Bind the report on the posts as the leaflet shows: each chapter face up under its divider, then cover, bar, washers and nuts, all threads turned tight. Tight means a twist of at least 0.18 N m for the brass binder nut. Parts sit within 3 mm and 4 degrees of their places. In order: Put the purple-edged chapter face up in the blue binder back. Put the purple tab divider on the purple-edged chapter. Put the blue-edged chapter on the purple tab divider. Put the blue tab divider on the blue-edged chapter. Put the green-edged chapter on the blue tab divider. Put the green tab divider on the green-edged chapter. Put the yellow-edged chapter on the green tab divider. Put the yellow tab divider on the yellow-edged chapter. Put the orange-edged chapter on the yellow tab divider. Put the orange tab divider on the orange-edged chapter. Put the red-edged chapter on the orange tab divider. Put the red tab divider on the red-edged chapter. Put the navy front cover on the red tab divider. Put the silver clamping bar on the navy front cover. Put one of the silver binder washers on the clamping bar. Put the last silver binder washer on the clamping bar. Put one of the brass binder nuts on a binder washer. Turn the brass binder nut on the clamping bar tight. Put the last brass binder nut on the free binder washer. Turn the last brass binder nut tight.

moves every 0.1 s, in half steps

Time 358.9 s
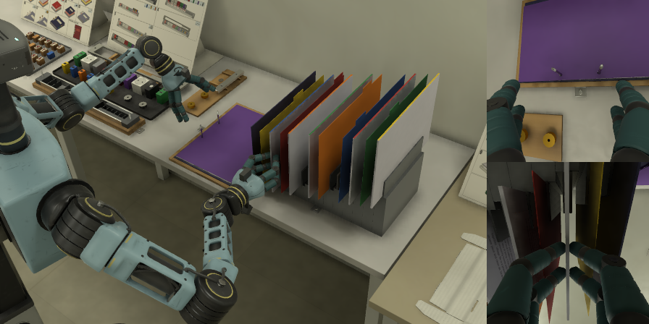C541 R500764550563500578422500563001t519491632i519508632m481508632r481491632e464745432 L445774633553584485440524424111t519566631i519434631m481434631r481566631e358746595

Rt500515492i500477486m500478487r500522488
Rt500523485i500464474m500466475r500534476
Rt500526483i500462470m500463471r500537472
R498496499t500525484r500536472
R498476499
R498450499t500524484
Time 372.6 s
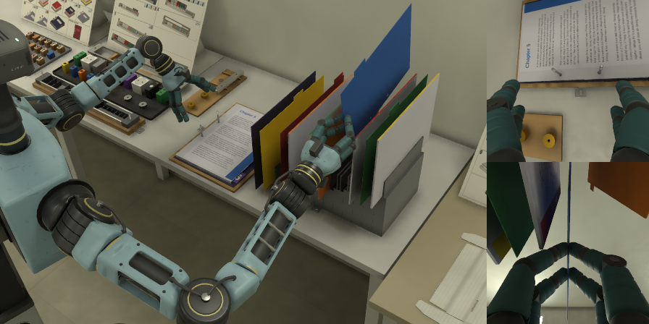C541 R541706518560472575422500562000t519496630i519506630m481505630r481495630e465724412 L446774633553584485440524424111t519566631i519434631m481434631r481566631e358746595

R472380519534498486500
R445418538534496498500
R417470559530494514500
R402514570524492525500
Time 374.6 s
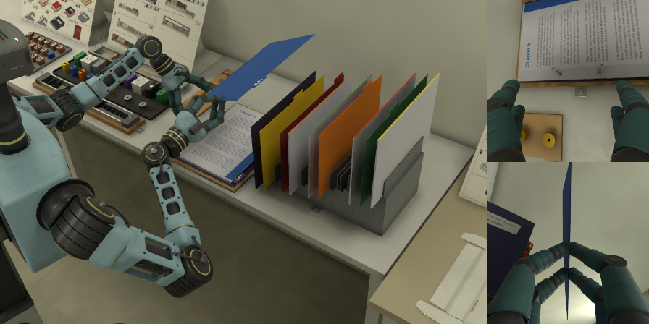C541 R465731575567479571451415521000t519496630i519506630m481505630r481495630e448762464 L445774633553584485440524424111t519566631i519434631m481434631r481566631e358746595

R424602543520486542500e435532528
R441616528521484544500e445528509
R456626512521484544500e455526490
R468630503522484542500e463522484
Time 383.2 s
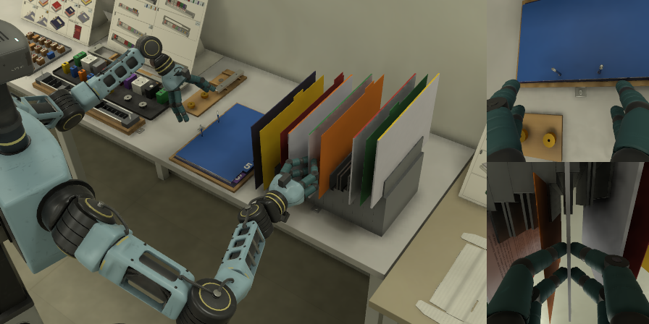C541 R524753532563500578422500563000t519494630i519508630m481508631r481494631e465734418 L446774633553584485440524424111t519566631i519434631m481434631r481566631e358746595

R498496499t500524484i500464473m500463472r500535471
R498476499t500523485r500534472
R498452499502500500500
R498424499505500497500
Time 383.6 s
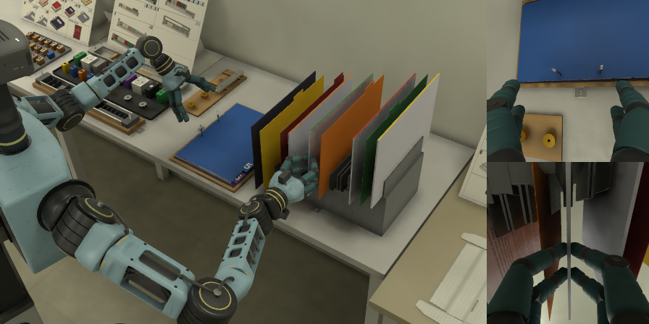C541 R524749532563500578422499563000t519495629i519508630m481508630r481495630e465732418 L446774633553584485440524424111t519566631i519434631m481434631r481566631e358746595

R498402499508500492500
R498382499514500489500
R498368499517500486500
R498358499519500485500e510466498
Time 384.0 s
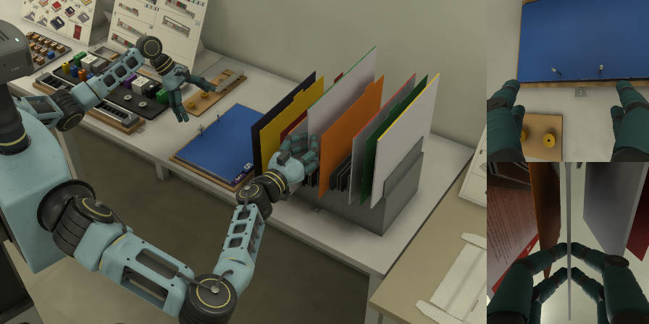C541 R524731532562492578422499563000t519495629i519508630m481508630r481495630e466727416 L446774633553584485440524424111t519566631i519434631m481434631r481566631e358746595

R498356499519500485500
R498354500519500485500
R494360501519498485500
R480374513522498491500
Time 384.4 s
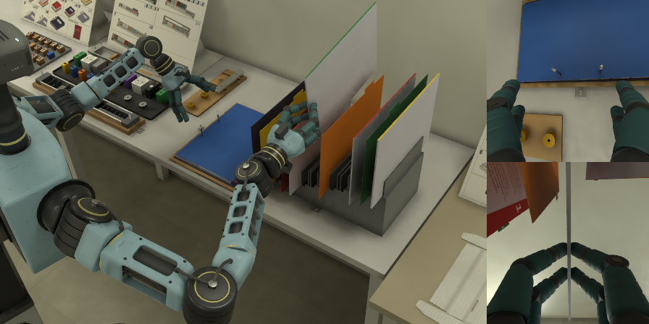C541 R523707532561480577422499562000t519495629i519508630m481508630r481495630e468722416 L446774633553584485440524424111t519566631i519434631m481434631r481566631e358746595

R461400526529494499500
R434452544531490511500t500522486
R413502559534486521500
R401538568533484527500e506562560
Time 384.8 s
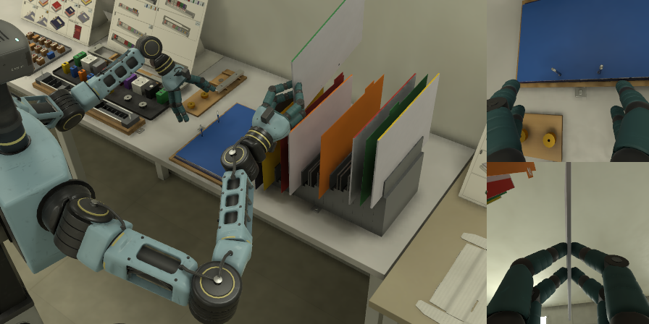C541 R513700539559472576419484557000t519495629i519508630m481508630r481495630e470724421 L446774633553584485440524424111t519566631i519434631m481434631r481566631e358746595

R398552571534484531500
R396558574534484531500
R396560574534482533500
R396560574533482533500
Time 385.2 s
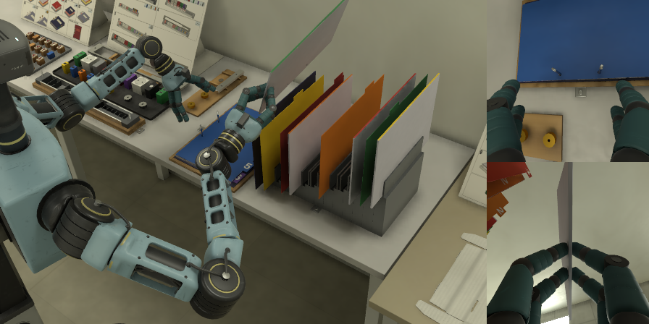C541 R497710551558469576420459544000t519495629i519508630m481508631r481495630e469737432 L446774633553584485440524424111t519566631i519434631m481434631r481566631e358746595

R396560572533482533500e462586583
R396560572532482531500t500521487m500463471e454582585
R396560572534482531500e446578585
R396562572532482531500e440572584
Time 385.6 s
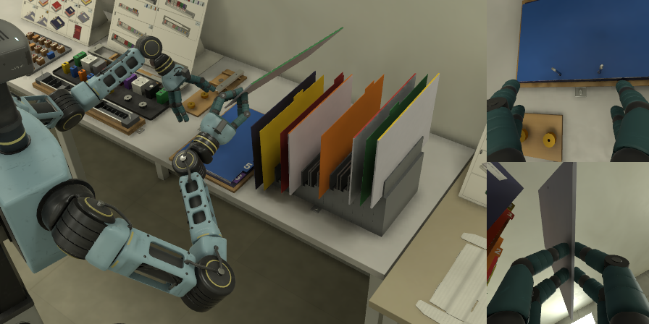C541 R481720564557466575427438527000t519496628i519509631m481509631r481496629e463750446 L445774633553584485440524424111t519566631i519434631m481434631r481566631e358746595

R395560570532482531500t500520488i500463471m500462469r500532474e433564582
R397564567532482531500e430556576
R402566564532482531500e431546572
R412576556532482531500t500519489r500532475e435538563
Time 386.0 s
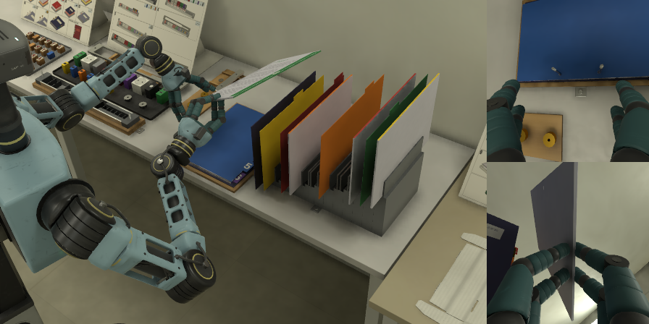C541 R465731575556463574438422508000t519496628i519509631m481509631r481496629e451760459 L445774633553584485440524424111t519566631i519434631m481434631r481566631e358746595

R423586547532482531500e440528551
R438602533532482531500e448522539
R450612522532482531500e454516531
R461624509532482531500t500519490r500531476e461514526
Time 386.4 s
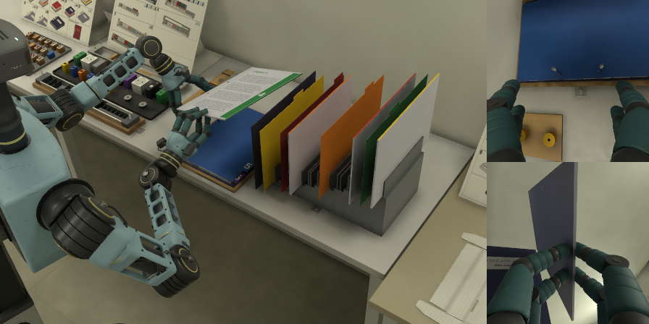C541 R455748581556460573454412488000t519496628i519509631m481509631r481496629e442765466 L445774633553584485440524424111t519566631i519434631m481434631r481566631e358746595

R472628503530482532500
R481618498527484527500
R487602497522488522500
R491584498516490517500
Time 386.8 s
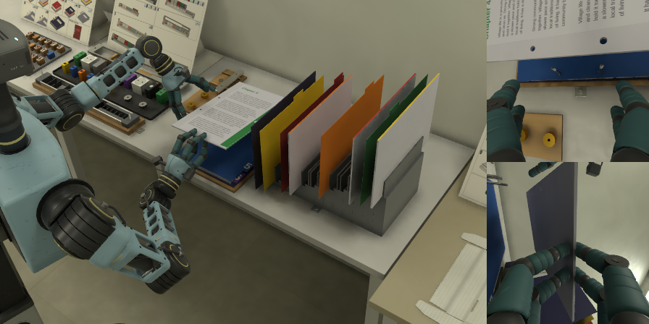C541 R451767582556458571469409472000t519496628i519510631m481510631r481496629e436767470 L445774633553584485440524424111t519566631i519434631m481434631r481566631e358746595

R495568497513492513500t500518490i500462470r500531478
R499544496
R499522496
hold
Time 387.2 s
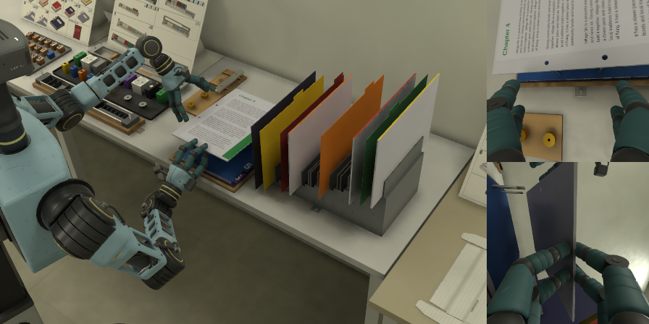C541 R451775582556458571474409467000t519496628i519510631m481510631r481496629e433767473 L445774633553584485440524424111t519566631i519434631m481434631r481566631e358746595

Ri500461469m500461468r500530478
hold
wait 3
R503498495
hold
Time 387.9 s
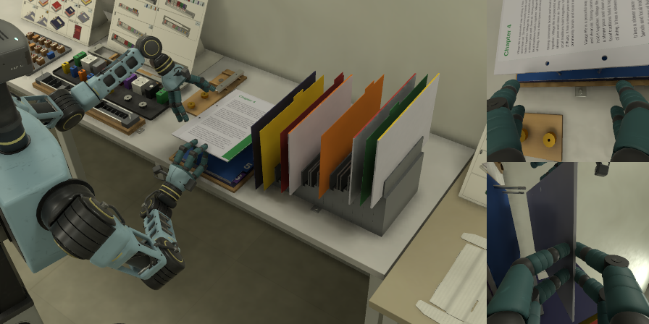C541 R451775582557458571474409467000t519496628i519510631m481509631r481496629e433767473 L445774633553584485440524424111t519566631i519434631m481434631r481566631e358746595

Rt500518491i500461468m500461467r500530479
hold
hold
R500496500497500503500
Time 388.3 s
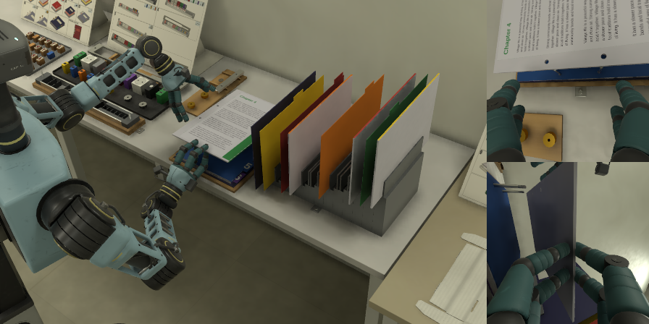C541 R452775581557458571474409467000t519496629i519510631m481509631r481496629e433767473 L445774633553584485440524424111t519566631i519434631m481434631r481566631e358746595

R500496500493498504500
R500500500493498504500m500460466r500529480
R500504498
R500508498
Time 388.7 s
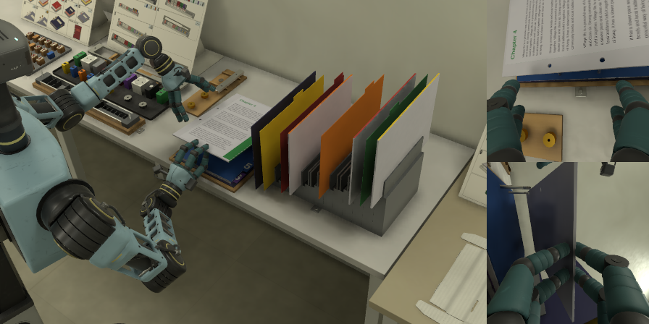C541 R452776582557463573477407471000t519496629i519510631m481509631r481496629e434767472 L445774633553584485440524424111t519566631i519434631m481434631r481566631e358746595

R500510498
R499512496
R499514496t500517491i500461467r500529481
R499514496499500502500
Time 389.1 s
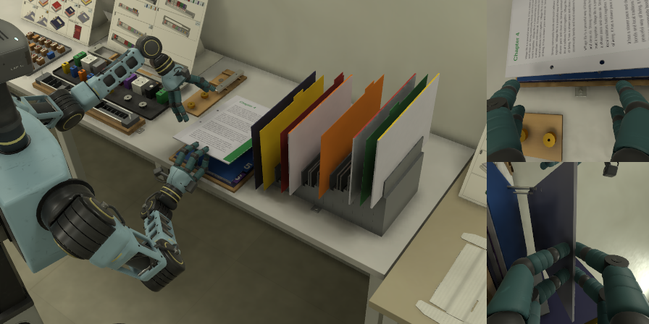C541 R452778582557463573477407471000t519496629i519510631m481509631r481496629e433767472 L445774633553584485440524424111t519566631i519434631m481434631r481566631e358746595

R500514498495500505500
R501512498490500509500
R500508498486500510500
R499504496490500509500
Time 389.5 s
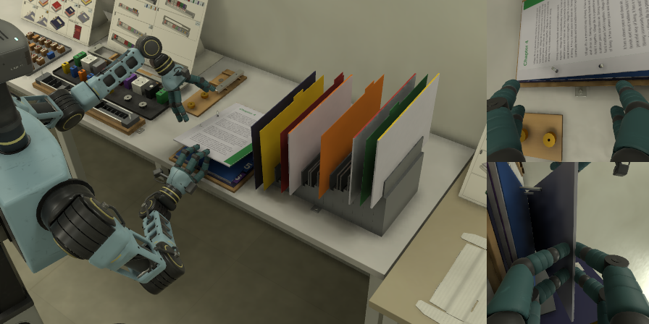C541 R452780582559471576482404477000t519496629i519509631m481509631r481496629e433768471 L445774633553584485440524424111t519566631i519434631m481434631r481566631e358746595

hold
Ri500460465m500460464
R500498498
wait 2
R499498496490500509500t500509496i500476486m500476486r500515492
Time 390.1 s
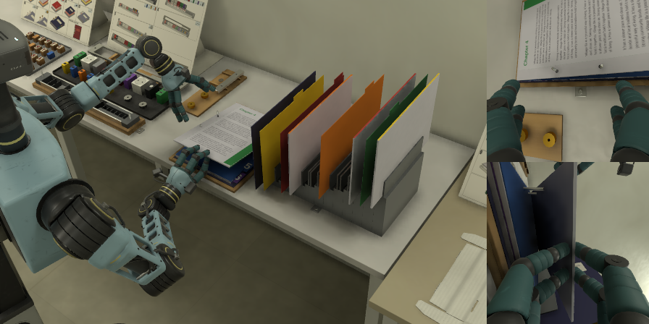C541 R452781582559473576483404479000t519496629i519509631m481509631r481495629e433768470 L445774633553584485440524424111t519566631i519434631m481434631r481566631e358746595

R499498496479500517500t500501500i500501500m500500501r500501500
R499498496471500523500t500498500i500502500m500502500r500498500
R499498496467500524500t500497500i500503500m500503500r500497500
R500500498467500524500
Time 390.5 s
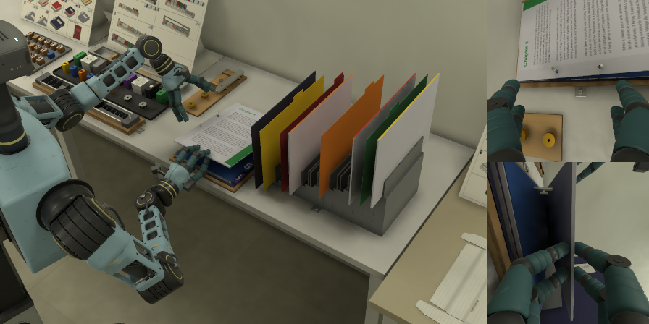C541 R452781582561491578494400493002t519494629i519512631m481512632r481493630e433770465 L445774633553584485440524424111t519566631i519434631m481434631r481566631e358746595

R501502498467500526500m500501499
R502506500467500526500
R500506500467500526500
R500508500465500527500e505494513
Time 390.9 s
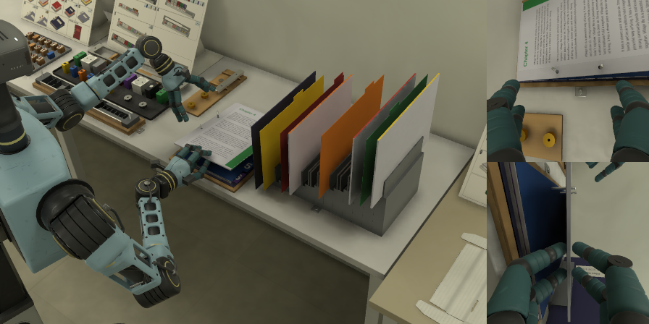C541 R452783582561514578509401512005t519492629i519513631m481513631r481491630e431771464 L445774633553584485440524424111t519566631i519434631m481434631r481566631e358746595

R500510500465500527500
R502512501467500526500
R498512499469500524500r500501499
R481510482477498518500
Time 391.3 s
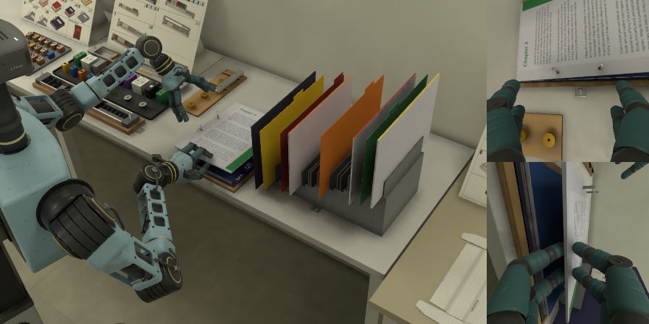C541 R452786582558537573523407530005t519492629i519513631m481513631r481491629e432769466 L445774633553584485440524424111t519566631i519434631m481434631r481566631e358746595

R470504462488498509500t500497502i500499500r500498501
R489494443490498494500t500500501i500494498m500494498r500502500
R521480433490496482500t500503499i500489496m500490496r500507498
R556468425487494470500t500499500i500499500m500499500r500498501e555488438
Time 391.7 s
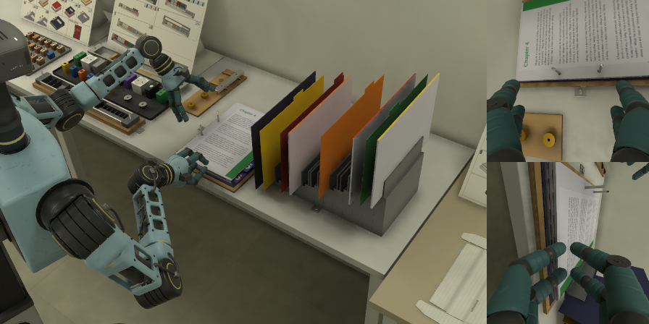C541 R450785575556543571522410537001t519491630i519509630m481509630r481492629e433770461 L445774633553584485440524424111t519566631i519434631m481434631r481566631e358746595

R578460420484492465500t500497501i500503501e569478428
R595452414482492457500m500504502e580468420
R608446411481490453500
R618442407478490450500
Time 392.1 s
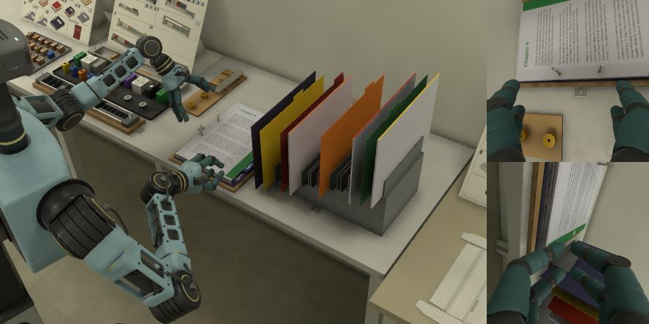C541 R464778562561537570501412547006t519489631i519511631m481511631r481489631e445766449 L445774633553584485440524424111t519566631i519434631m481434631r481566631e358746595

R624440407477488448500
R626440407477490448500
R626440407477488448500e563412401
R624440407477490448500e553404403
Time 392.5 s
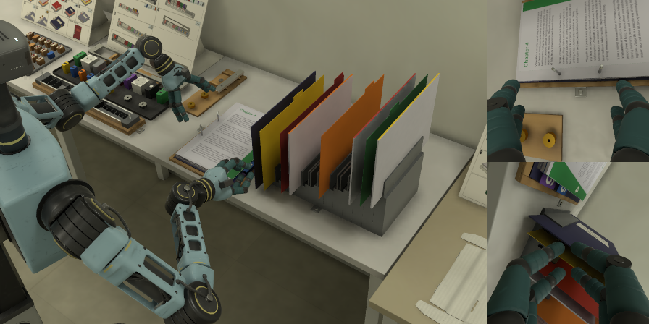C541 R484769547566528570473422557006t519488631i519511631m481511631r481489631e456755432 L445774633553584485440524424111t519566631i519434631m481434631r481566631e358746595

R624440407477488448500
R622440408477490448500
R622440406475488448500
R622440406475490448500
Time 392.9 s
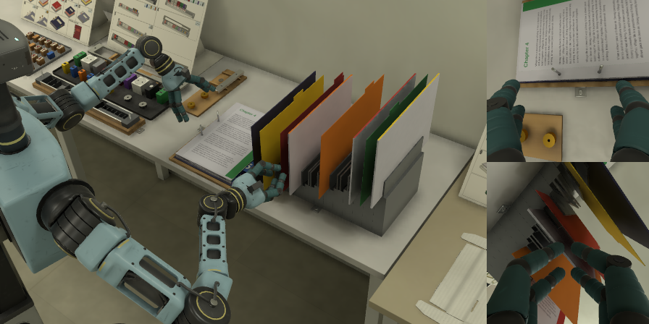C541 R504759532568518571449441563006t519488631i519511631m481511631r481489631e462738417 L445774633553584485440524424111t519566631i519434631m481434631r481566631e358745595

R622442406475488448500
R622442408478488450500
R622442408478488450500
R622440408478488450500
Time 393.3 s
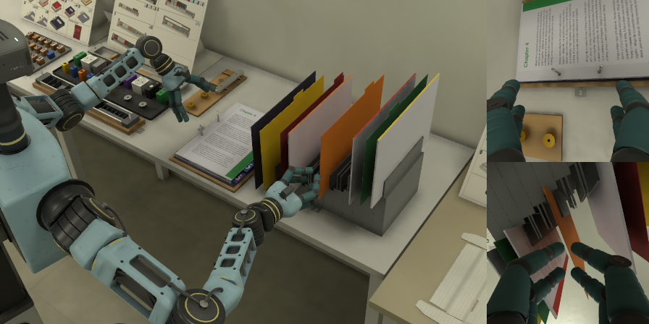C541 R524749517566508574431467565007t519488631i519511631m481511631r481489631e461726407 L446774633553584485440524424111t519566631i519434631m481434631r481566631e358745595

R619442410478490450500e491472478
R604450418479492456500
R585462433481494463500
R555476454486496477500
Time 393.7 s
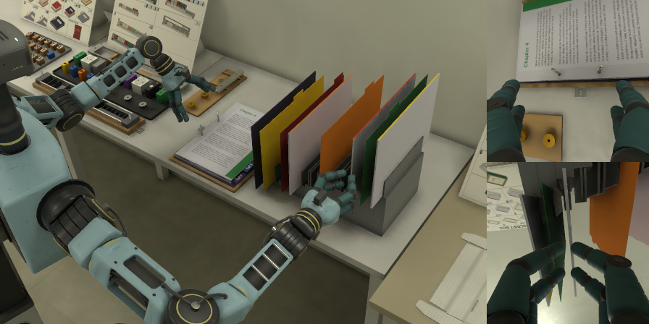C541 R542741504563500578422494563007t519488631i519511631m481511631r481489631e460722404 L446774633553584485440524424111t519566631i519434631m481434631r481566631e358745595

hold
hold
hold
hold
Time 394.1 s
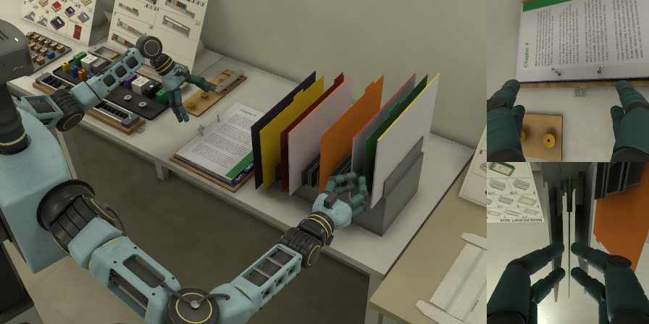C541 R546739501562500578422500562007t519488631i519511631m481511631r481489631e460721404 L446774633553584485440524424111t519566631i519434631m481434631r481566631e358745595

hold
R504498509
R513498520
R519498528
R522498532
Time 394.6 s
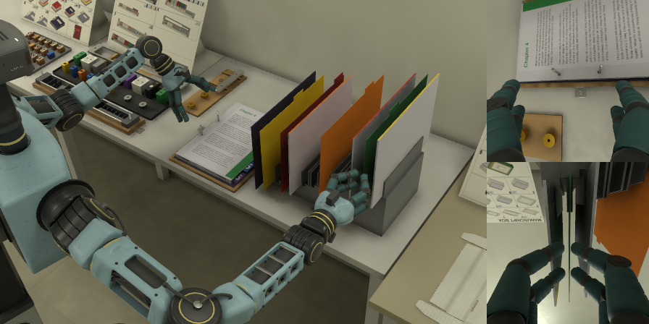C541 R548739503562500578422500562007t519488631i519511631m481511631r481489631e461723406 L446773633553584485440524424111t519566631i519434631m481434631r481566631e358745595

R522498532
R521498528
R513498520
R505498511
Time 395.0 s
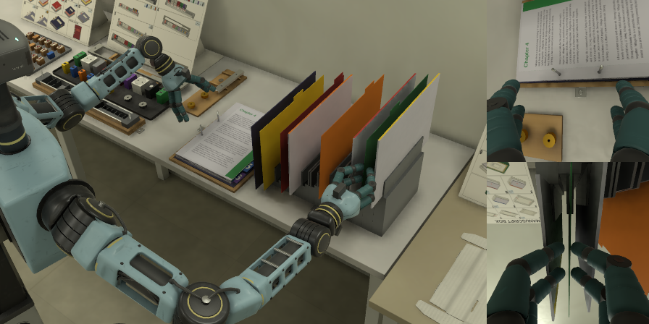C541 R552739508562500578422500562006t519489631i519512631m481511631r481489631e464726411 L446774633553584485440524424111t519566631i519434631m481434631r481566631e358746595

hold
Rt500505500i500496500m500495500r500504500
hold
Rt500505500i500496500r500504500
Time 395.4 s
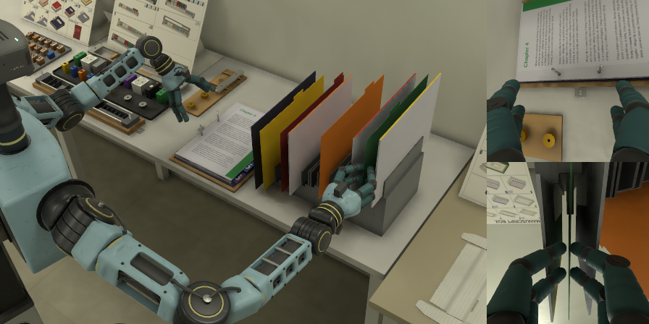C541 R552739508562500578422500562001t519492631i519510631m481509631r481491631e464726412 L446774633553584485440524424111t519566631i519434631m481434631r481566631e358746595

Rt500504500i500501500m500501500r500504500
Rt500502499i500496498m500496498r500503499
Rt500511494i500481490m500480490r500517491
Rt500520487i500467479m500467478r500529480e505492503
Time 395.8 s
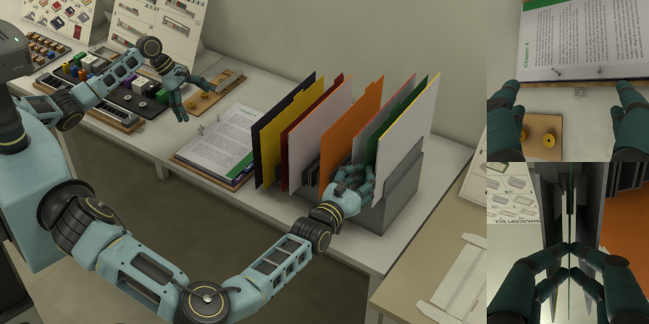C541 R552739509562500578422500562000t519495630i519509631m481508631r481495630e464727412 L446774633553584485440524424111t519566631i519434631m481434631r481566631e358745595

R498490499t500524484i500462472m500462471r500534473
R497470497t500523484i500464472
R497442497503500497500
R497414497510500491500t500522485i500465473m500464472
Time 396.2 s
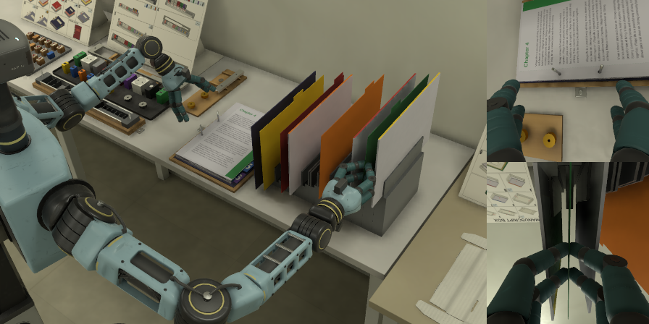C541 R552736509562500578422500562000t519497629i519507630m481506630r481496630e464724411 L446774633553584485440524424111t519566631i519434631m481434631r481566631e358746595

R497390497519500485500
R496374499526500480500
R498362500531500476500
R498356500533500474500
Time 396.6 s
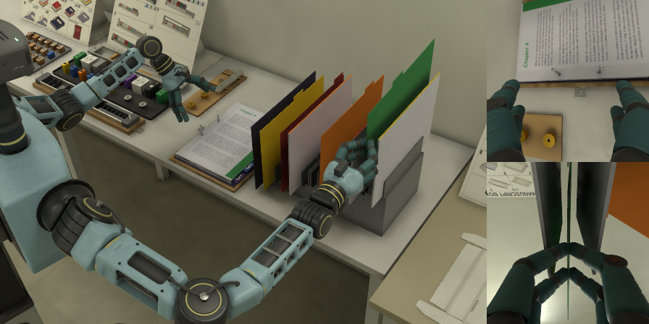C541 R552717508562485577422500562000t519496629i519507630m481506630r481496630e465722411 L446773633553584485440524424111t519566631i519434631m481434631r481566631e358745595

R496352499535500473500
R496352499535500473500
R485362506535500475500
R461396528534498488500
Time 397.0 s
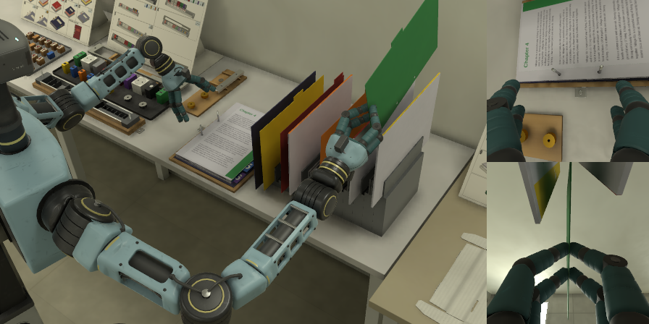C541 R552693508558462572422499562000t519496629i519507630m481506630r481496630e467722414 L446773633553584485440524424111t519566631i519434631m481434631r481566631e358745595

R431440549531496501500e502556536
R406490565526492516500e496556528
R392528575522492526500
R387550578518490531500
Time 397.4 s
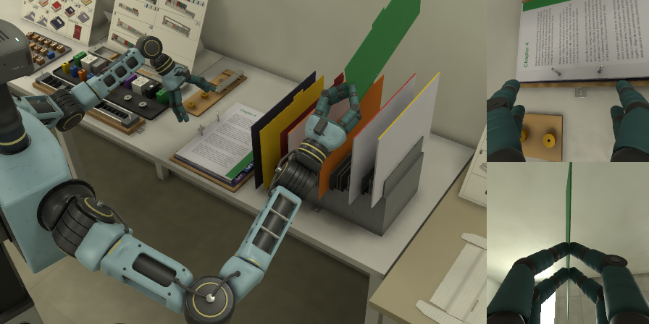C541 R540687518557453567420486558000t519496629i519507630m481506630r481496630e467729418 L446774633552584485440524424111t519566631i519434631m481434631r481566631e358746595

R388560582516490533500
R390562581514488534500
R390562581516488533500
R388560582516488531500e499550556
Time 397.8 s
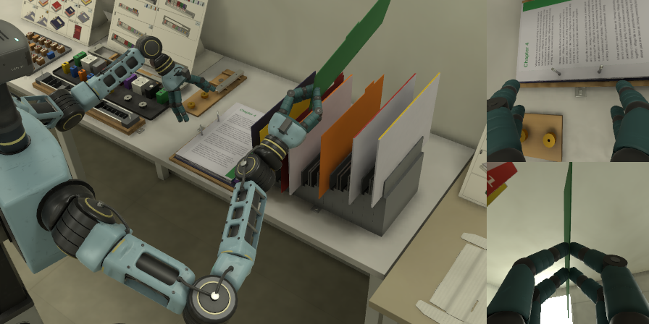C541 R522697531562459567422466552000t519496629i519507630m481506630r481496630e467734422 L446774633553584485440524424111t519566631i519434631m481434631r481566631e358746595

R388560582516488531500
R387558580514488532500
R387558580514488534500
R387560580516488533500
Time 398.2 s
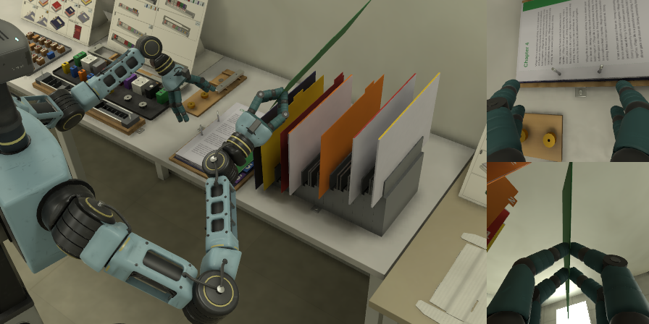C541 R505707544565465567427447543000t519496629i519507630m481506630r481496630e465744433 L446774633553584485440524424111t519566631i519434631m481434631r481566631e358746595

R387560580516488531500e464568591
R389560579516488531500e458562590
R389558579516488531500e452556591
R389558579516488533500e443554591
